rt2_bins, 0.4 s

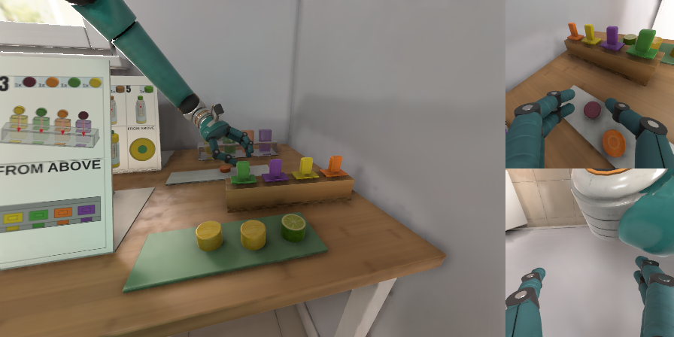R 132 -310 431, 21 -9 -97, 44 90 1, 126, tips 0 -75 146, 12 74 147, -12 74 147. L 409 444 55, 27 -79 -56, -96 -17 -22, 44, tips 0 31 146, 12 -29 146, -12 -30 146. Base. Head 52 24. Camera 157 72 215, 57 72 -41, 78 -62 0

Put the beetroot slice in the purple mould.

0 128 128 128 128 128 128 0 128 128 128 128 128 128 128 128 128 129 124 119 128 130 128 166 128 128 128 128 128 128 128 128 128 128 128 128 128 128
